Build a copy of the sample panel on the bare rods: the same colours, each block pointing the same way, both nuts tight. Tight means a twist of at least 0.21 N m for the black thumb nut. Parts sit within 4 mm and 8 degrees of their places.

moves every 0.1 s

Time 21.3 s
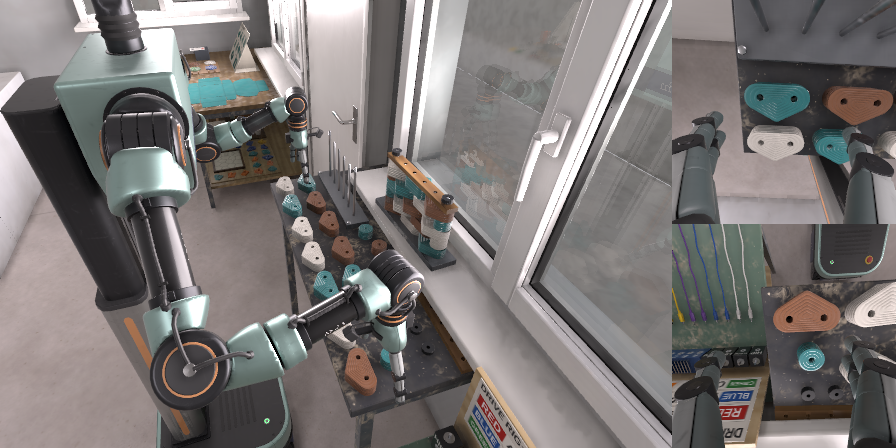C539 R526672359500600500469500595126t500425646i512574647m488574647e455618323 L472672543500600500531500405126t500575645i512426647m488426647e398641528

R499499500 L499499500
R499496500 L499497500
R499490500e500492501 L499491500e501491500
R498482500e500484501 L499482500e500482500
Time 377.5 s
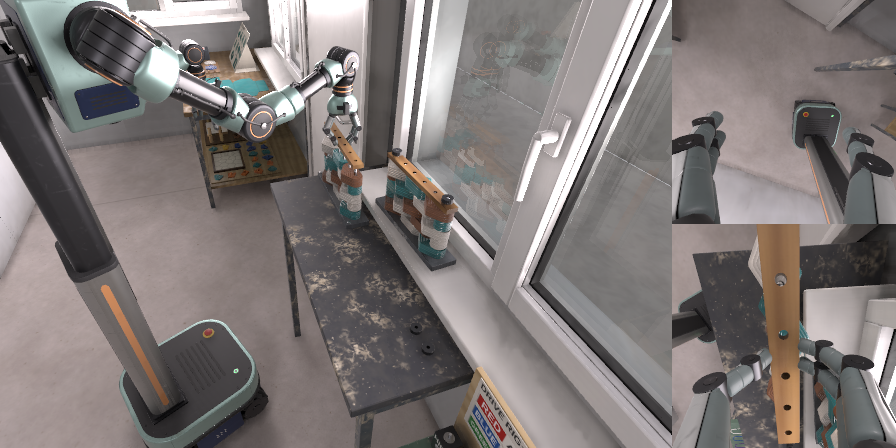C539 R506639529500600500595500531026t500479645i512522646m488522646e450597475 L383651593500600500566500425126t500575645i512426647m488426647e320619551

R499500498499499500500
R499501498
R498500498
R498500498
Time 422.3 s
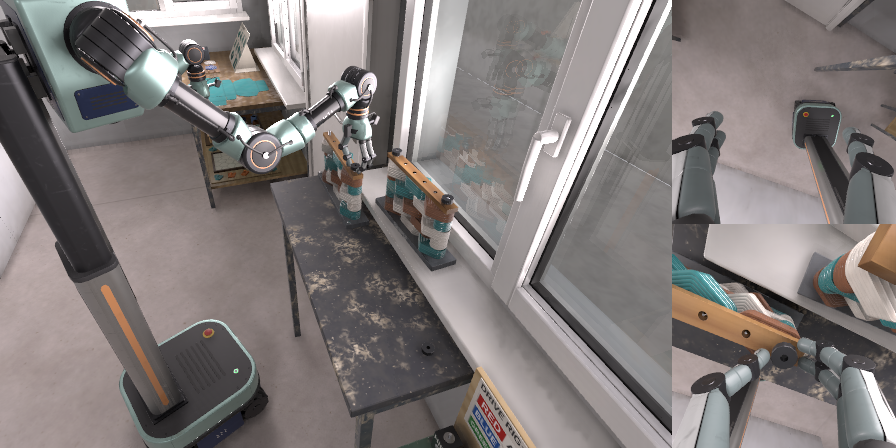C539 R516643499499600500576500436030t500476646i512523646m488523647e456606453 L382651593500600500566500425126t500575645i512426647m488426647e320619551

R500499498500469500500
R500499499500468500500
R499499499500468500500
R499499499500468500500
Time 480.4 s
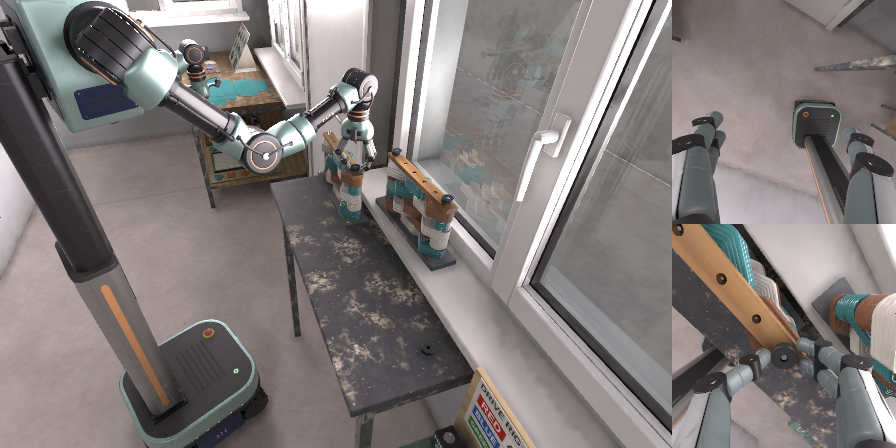C539 R516644499498600501597502477027t500477646i512522647m488522647e456606452 L382651593500600500566500425126t500575645i512426647m488426647e320619551

R499499499500468500500
R499499499500469500500
R499499499500468500500
R499499499500468500500
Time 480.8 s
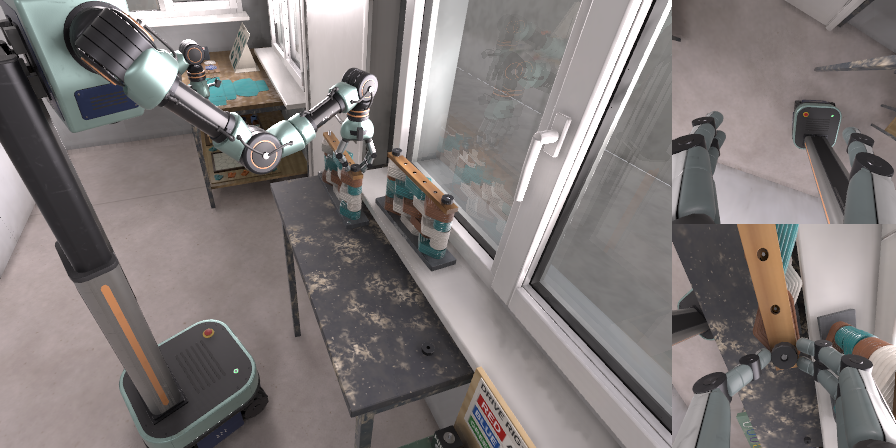C539 R516644499498600499597502523027t500477646i512522647m488522647e456606452 L382651593500600500566500425126t500575645i512426647m488426647e320619551

R499499499501469500500
R499499499501469500500
R499499499500468500500
R499499500500468500500
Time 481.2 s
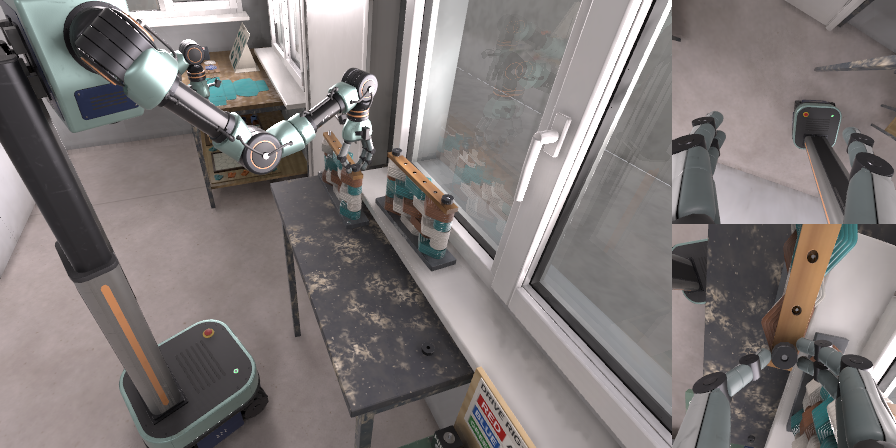C539 R516644499498600499577502564027t500477646i512522647m488522647e456606452 L382651593500600500566500425126t500575645i512426647m488426647e320619551

R500499500500468500500
R500499499500468500500
R499498499500472500500
R499499499500484500500
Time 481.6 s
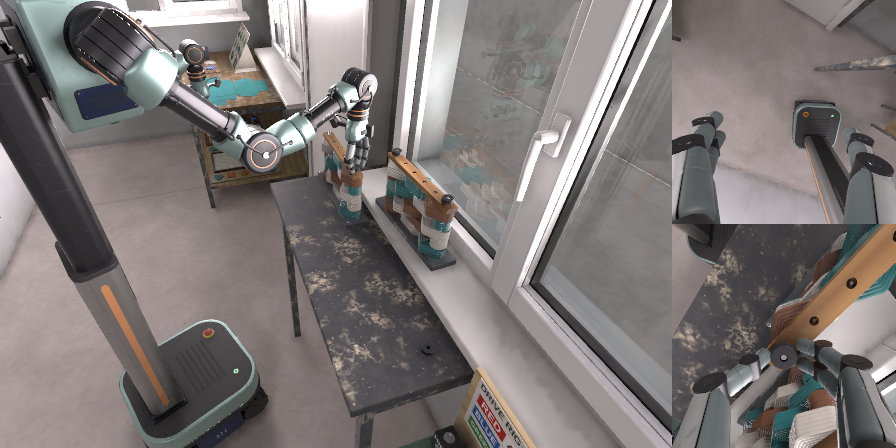C539 R516644499499600498541502591027t500477646i512522647m488522647e456606453 L382651593500600500566500425126t500575645i512426647m488426647e320619551

hold
hold
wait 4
Rt500506500i500494500m500495500
hold
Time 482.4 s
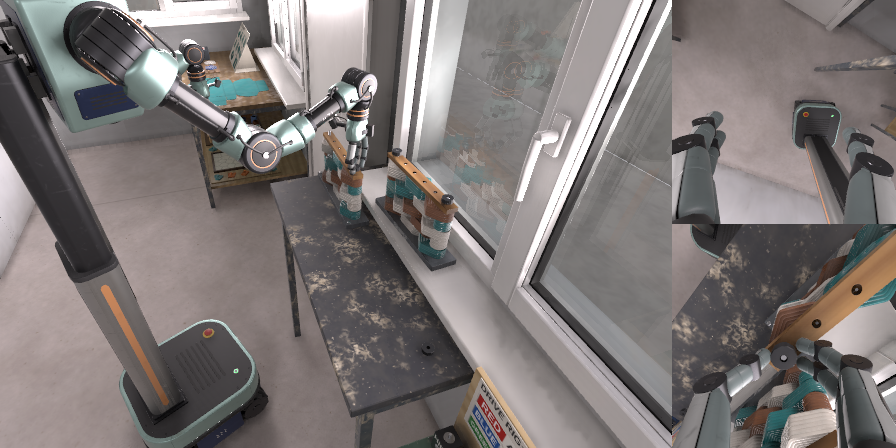C539 R516644499499600498537502593025t500478646i512520647m488521647e456606453 L382651593500600500566500425126t500575645i512426647m488426647e320619551

Rt500501500i500494500m500495500
Ri500499500m500494500
Rt500506498i500497499m500497499
Rt500511497i500494498m500495498
Rt500512496i500493497m500495497
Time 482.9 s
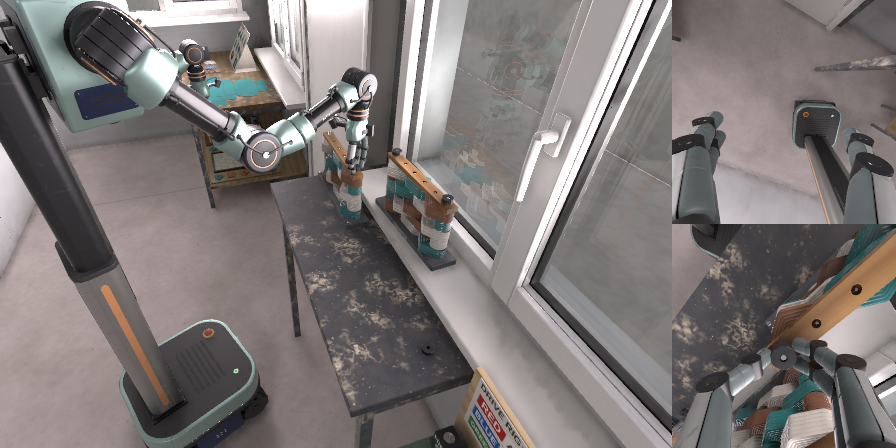C539 R516644499499600498537502593020t500479646i512517647m488517647e456606453 L382651593500600500566500425126t500575645i512426647m488426647e320619551

Rt500510497i500495498m500495498
hold
Ri500494498
hold
Rt500510497
Rm500494498
hold
Rt500510496
Ri500493498
Rt500511496m500493498
Rt500512496i500492497
hold
R499498499
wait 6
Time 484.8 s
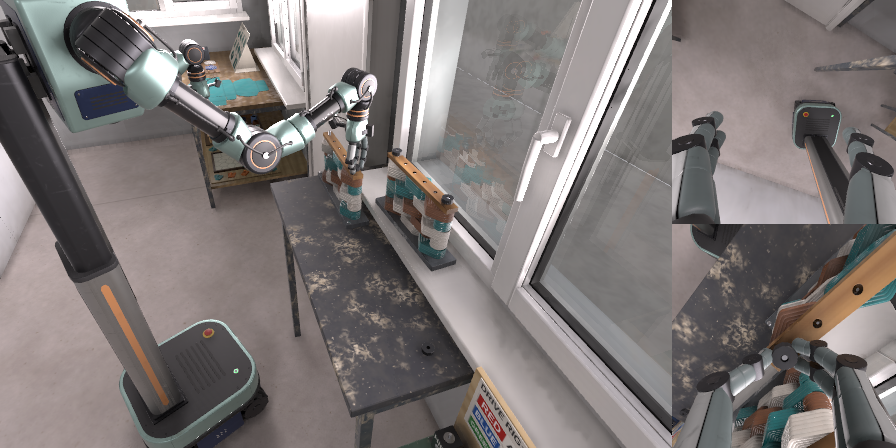C539 R516644499499600498537502593019t500480646i512517647m488517647e455606453 L383651593500600500566500425126t500575645i512426647m488426647e320619551

R499498499500505500500
R499498499500519500500
R499499499500533500500
R499499500500540499500
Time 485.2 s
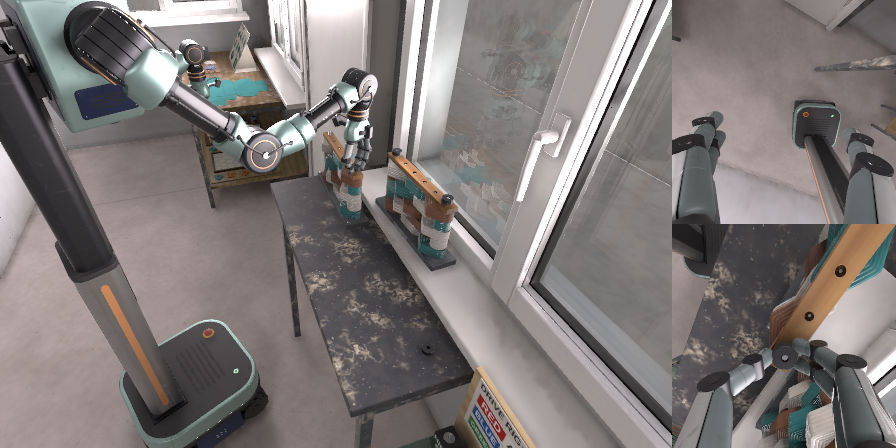C539 R516644499498600499566502575019t500481646i512517647m488517647e456606453 L383651593500600500566500425126t500575645i512426647m488426647e320619551

R499498500500541499500
R499498500500541500500
R499499499500541500500
R499499499500541500500
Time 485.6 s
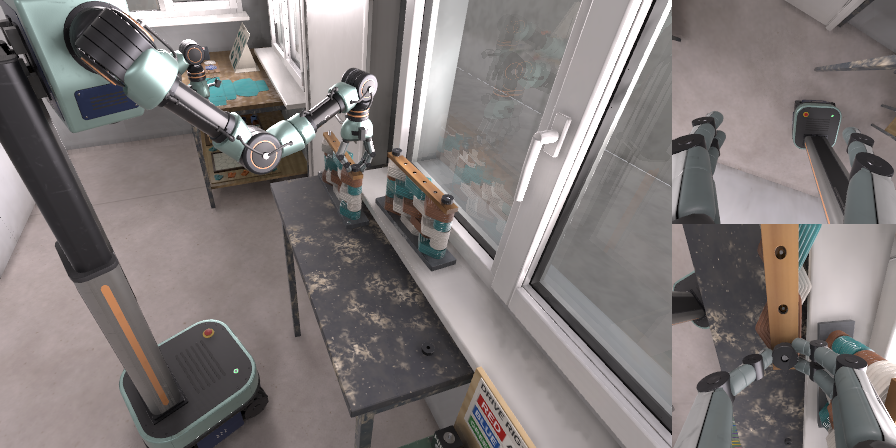C539 R516644499498600499597502526019t500481646i512517647m488517647e456606452 L383651593500600500566500425126t500575645i512426647m488426647e320619551

R499498499500541500500
R499498499500541500500
R499499499500541500500
R499499499500542500500
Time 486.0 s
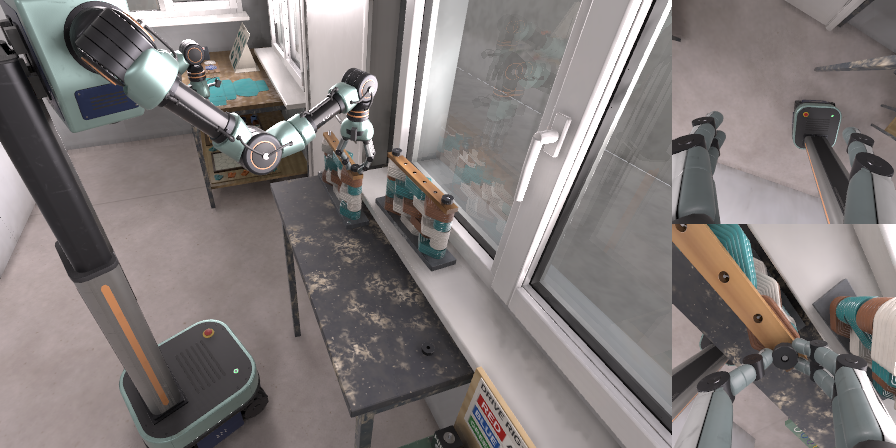C539 R516644499498600500594502467019t500481646i512517647m488517647e456607452 L383651593500600500566500425126t500575645i512426647m488426647e320619551

R499498499500541500500
R499498499500541500500
R499499499500542500500
R499499499500542500500
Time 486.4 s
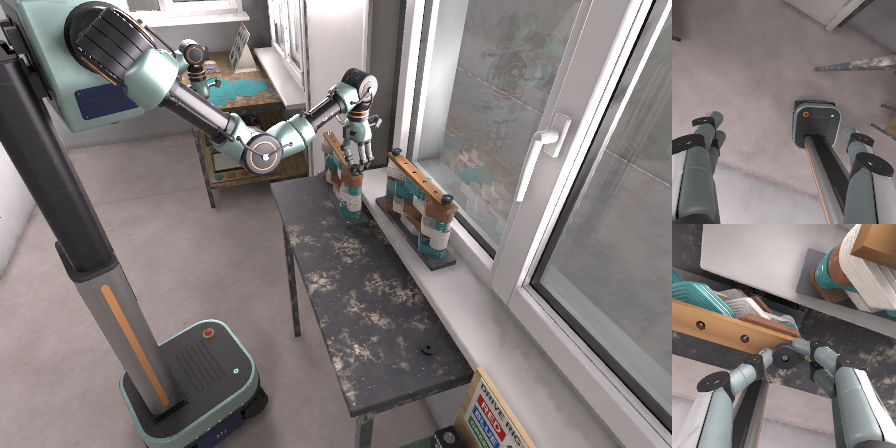C539 R516644500499600501559502419019t500481646i512517647m488517647e456607452 L383651593500600500566500425126t500575645i512426647m488426647e320619551

R499498499500540500500
R499499499500541500500
R499499499499541500500
R499498499499542500500
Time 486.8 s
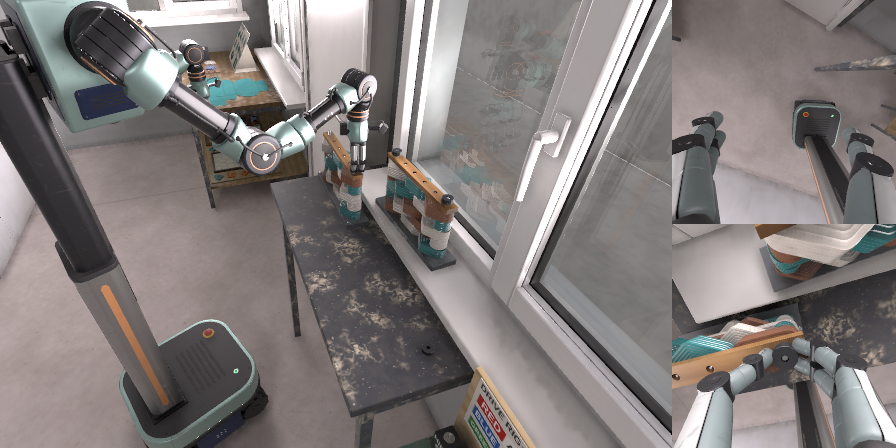C539 R516644500499600501503501400019t500481646i512517647m488517647e455607452 L383651593500600500566500425126t500575645i512426647m488426647e320619551

R499498499500541500500
R499499499500535499500
R499499499500521499500
R499498499500508500500
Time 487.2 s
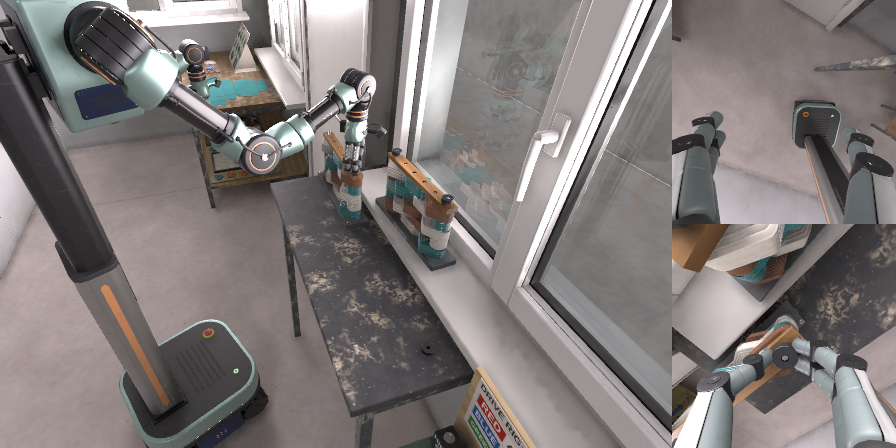C539 R516644500501600501463501407019t500481646i512517647m488517647e455607452 L382651593500600500566500425126t500575645i512426647m488426647e320619551

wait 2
R499499499t500507497i500495498m500495498
Rt500502500i500499500m500499500
Rt500499500i500501500m500501500
Rt500498500i500502500m500502500
Rt500497500i500503500m500504500
Rm500503500
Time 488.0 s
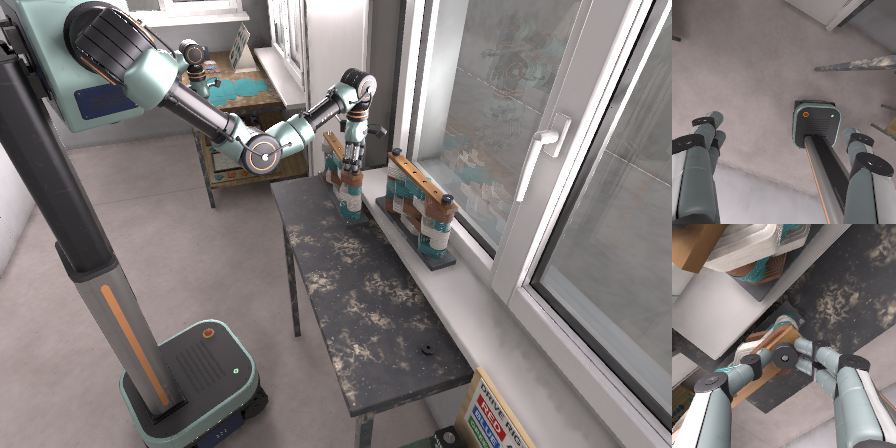C539 R516644500500600501463501407025t500478646i512520647m488521647e455607452 L382651593500600500566500425126t500575645i512426647m488426647e320619551

Ri500502500
Ri500502500
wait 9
R499499499500496500500
R499499499500485500500
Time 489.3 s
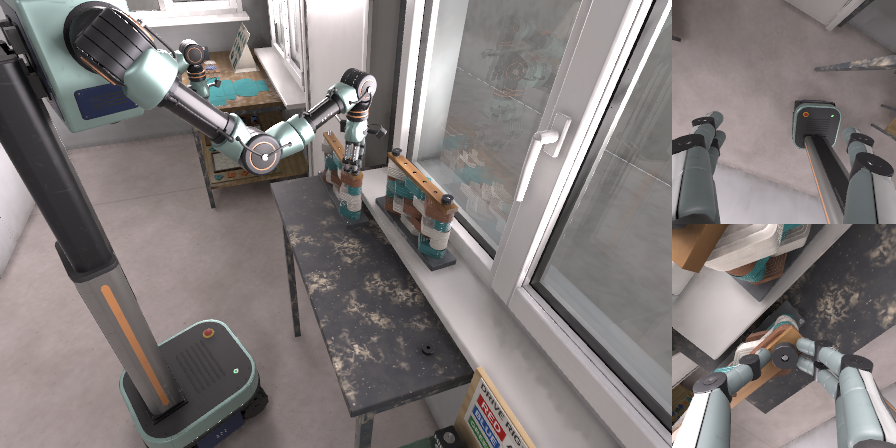C539 R516644500500600501465501406028t500477646i512522647m488522647e455607452 L382651593500600500566500425126t500575645i512426647m488426647e320619551

R499499499500474500500
R499499499500469500500
R499499499500468500500
R499499498500469500500
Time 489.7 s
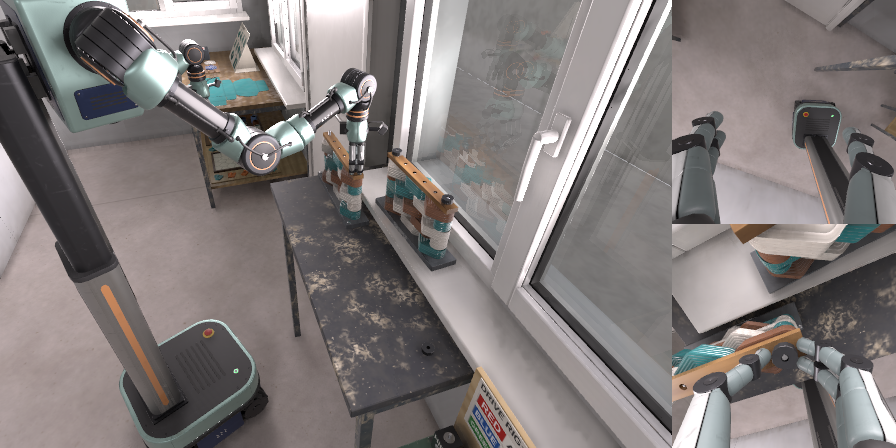C539 R516644500500600501505501400028t500477646i512522647m488522647e455607452 L382651593500600500566500425126t500575645i512426647m488426647e320619551

R499499498501468500500
R500499499501468500500
R500499499500468500500
R499499499500468500500
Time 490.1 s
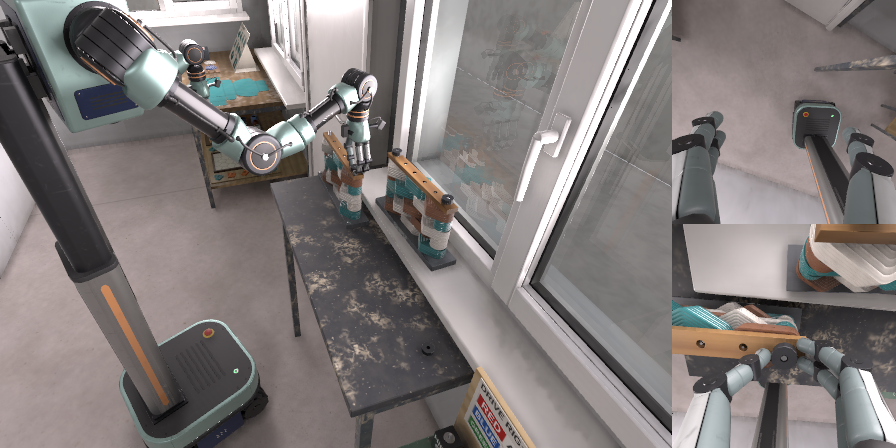C539 R516644499499600501550501413028t500477646i512522647m488522647e456607452 L382651593500600500566500425126t500575645i512426647m488426647e320619551

R499499499500468500500
R499499499500469500500
R499499499500469500500
R499499499500468500500
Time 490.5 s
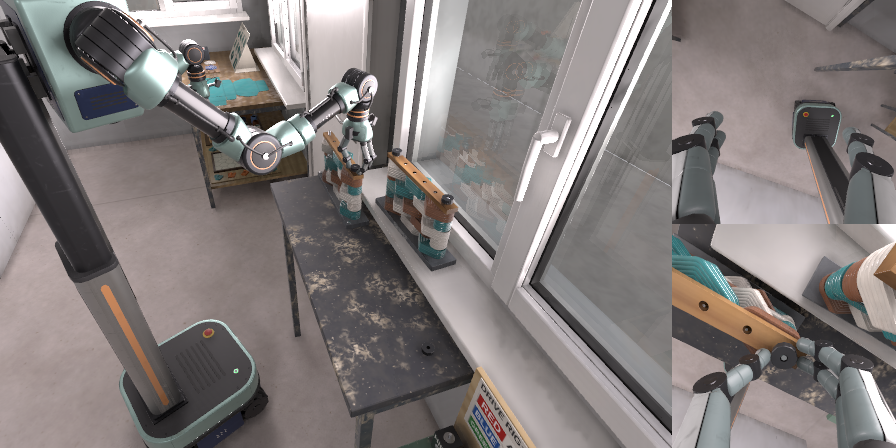C539 R516644499499600500583501444028t500477646i512522647m488522647e456607452 L382651593500600500566500425126t500575645i512426647m488426647e320619551

R499499499501468500500
R499499499501468500500
R500499499500468500500
R500499499500468500500
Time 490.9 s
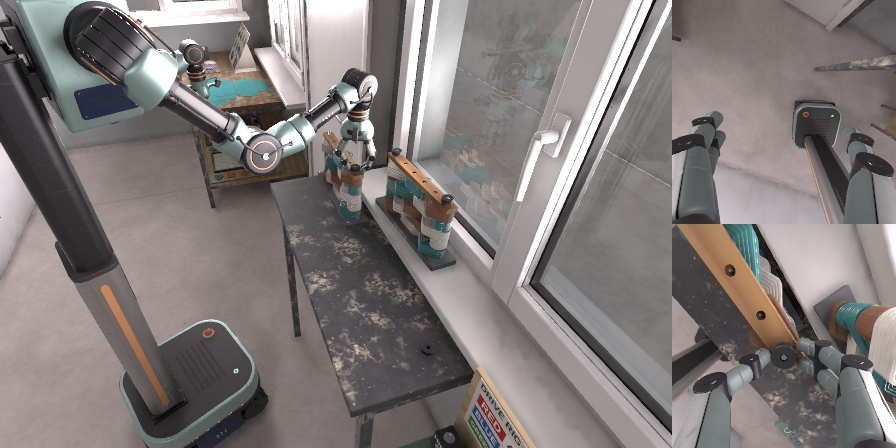C539 R516644499498600500599502488028t500477646i512522647m488522647e456606452 L382651593500600500566500425126t500575645i512426647m488426647e320619551

R499499499500469500500
R499499499500468500500
R498499499500468500500
R499499499500468500500
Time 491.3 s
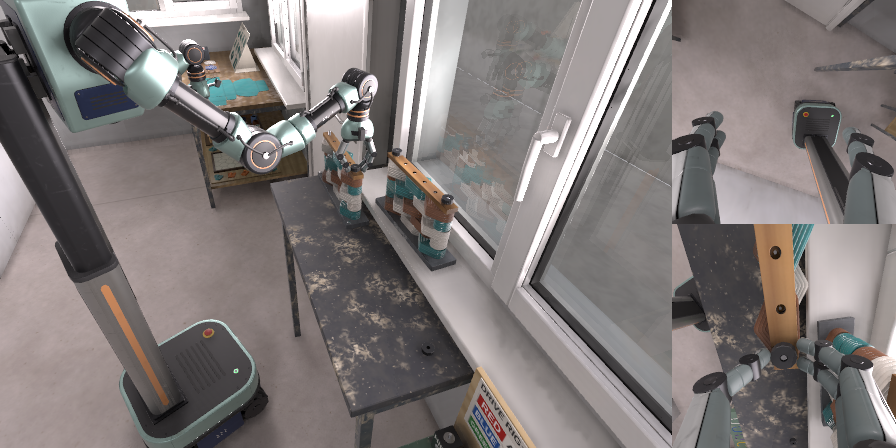C539 R516644499498600499594502534028t500477646i512522647m488522647e456606452 L382651593500600500566500425126t500575645i512426647m488426647e320619551

R499499499500469500500
R499499500501469500500
R499499499501468500500
R500499499500468500500
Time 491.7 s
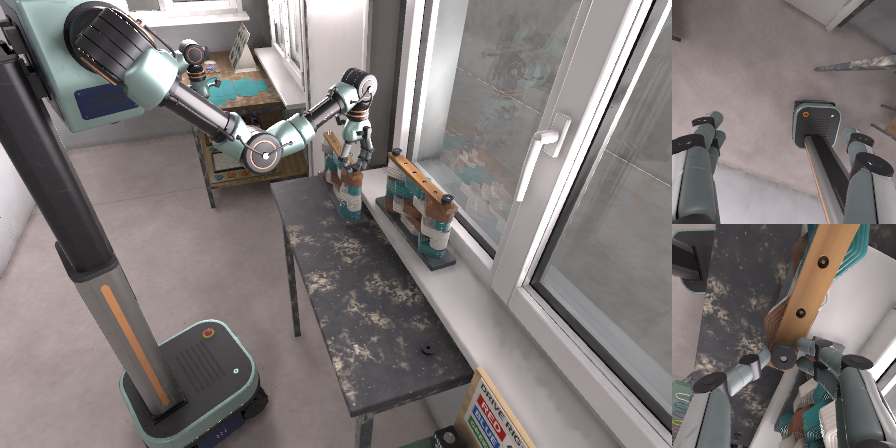C539 R516644499499600499573501568028t500477646i512522647m488522647e456606452 L382651593500600500566500425126t500575645i512426647m488426647e320619551

R500499499500468500500
R499499499500473500500
R499499499500483500500t500501499
R499499499
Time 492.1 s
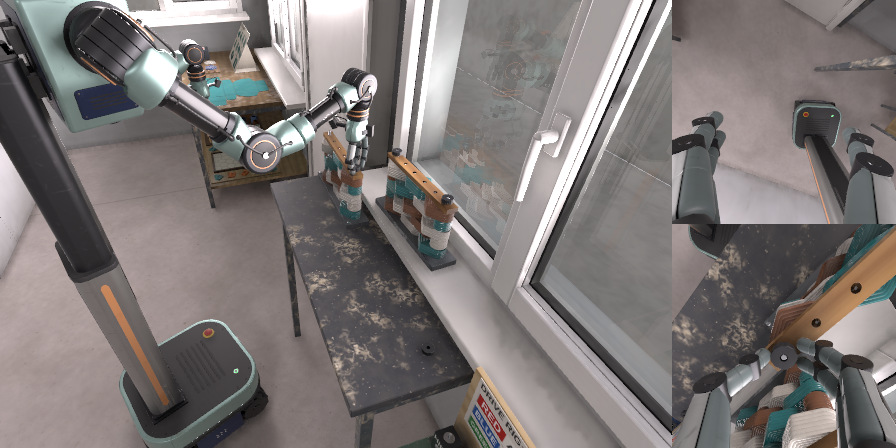C539 R516644499499600499538501593028t500477646i512522647m488522647e456606453 L382651593500600500566500425126t500575645i512426647m488426647e320619551

hold
hold
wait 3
Rt500505500i500494500m500494500
hold
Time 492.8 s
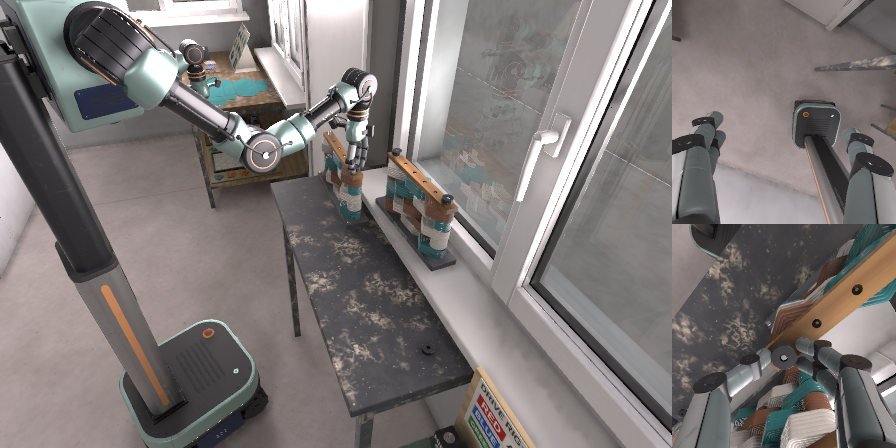C539 R516644499499600499537502593024t500479646i512520647m488519647e456606453 L382651593500600500566500425126t500575645i512426647m488426647e320619551

Rt500499500i500494500m500494500
Ri500497500
Rt500505498i500497498m500496498
Rt500510497i500495497m500494497
Rt500513496i500493497m500492497
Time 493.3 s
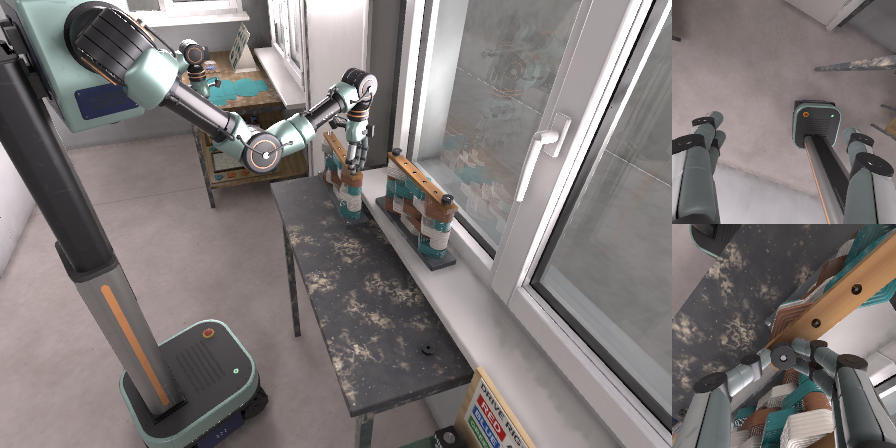C539 R516645499499600499537502593020t500479645i512517646m488516646e456606453 L383651593500600500566500425126t500575645i512426647m488426647e320619551

hold
hold
hold
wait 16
R499499499500505500500
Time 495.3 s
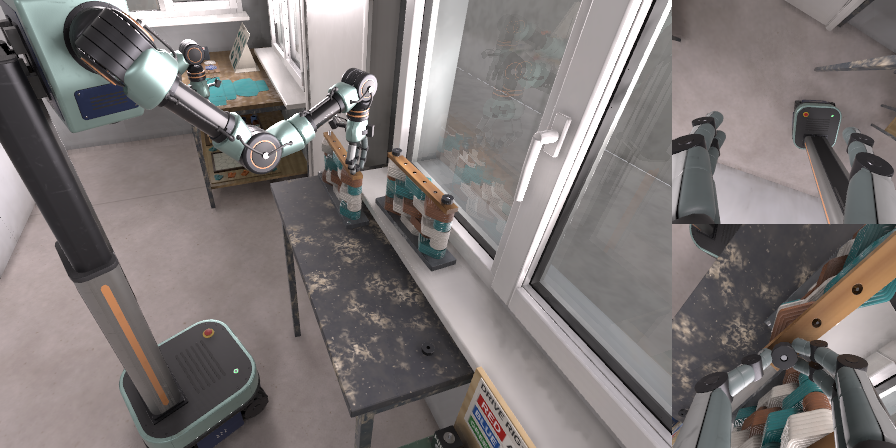C539 R516644499499600499537502593019t500480645i512517646m488516647e456606453 L383651593500600500566500425126t500575645i512426647m488426647e320619551

R499499499500520500500
R499499499500534500500
R499499499500541500500
R499499499500541500500
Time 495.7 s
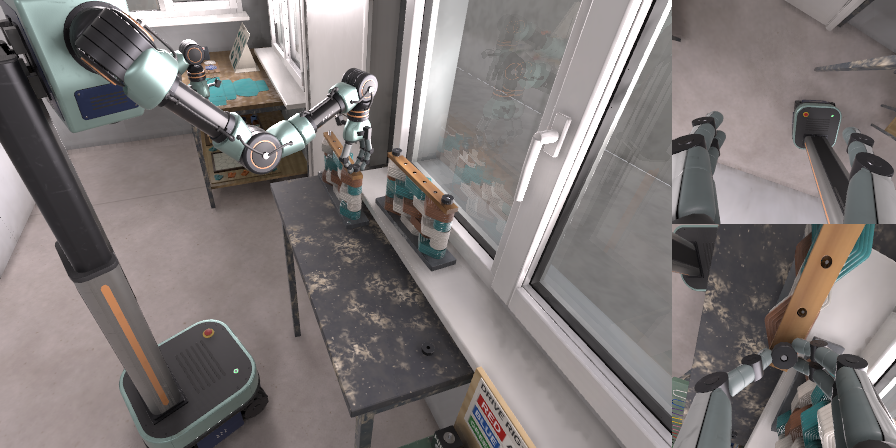C539 R516645499498600499576502565019t500480645i512517646m488516647e456606452 L383651593500600500566500425126t500575645i512426647m488426647e320619551

R499499499500541500500
R499499499500541500500
R499499499500541500500
R499499499500541500500
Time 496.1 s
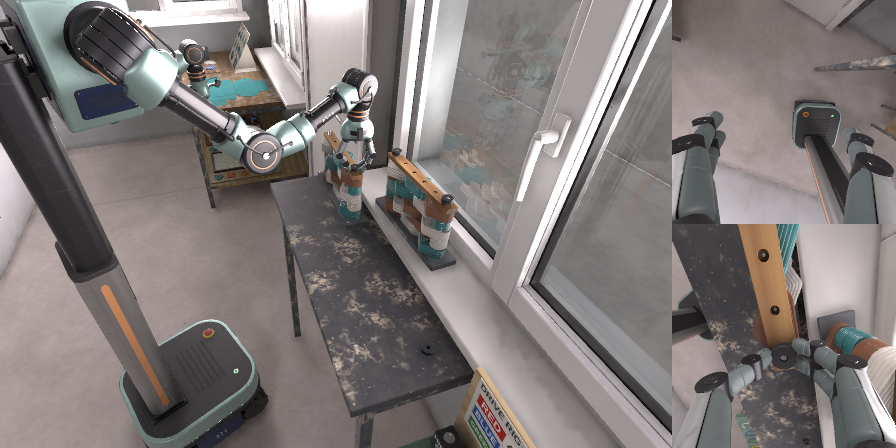C539 R516645499498600500599502510019t500480645i512517646m488517647e456606452 L382651593500600500566500425126t500575645i512426647m488426647e320619551

R499499499499541500500
R499499499500541500500
R499499499500541500500
R499499499500541500500
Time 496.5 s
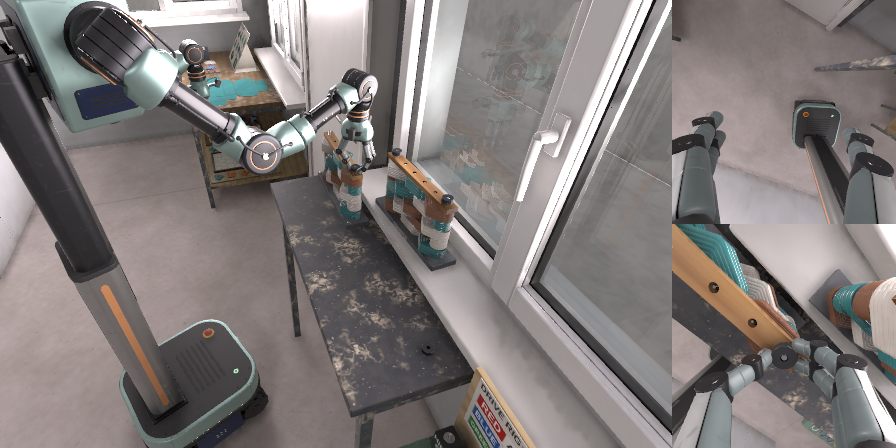C539 R516645499498600501588502453019t500480645i512517646m488517647e456607452 L383651593500600500566500425126t500575645i512426647m488426647e320619551

R499499499500541500500
R499499499500541500500
R499499499500490500500
hold
